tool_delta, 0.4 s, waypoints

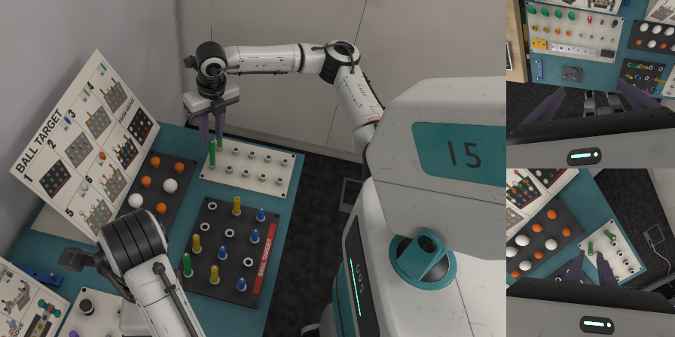R -52 956 824, 0 100 0, 86 0 52, 30. L -105 733 251, 0 100 0, -4 0 100, 128. Camera 1949, 5 80 60, 100 -6 0

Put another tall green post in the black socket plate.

R501500559
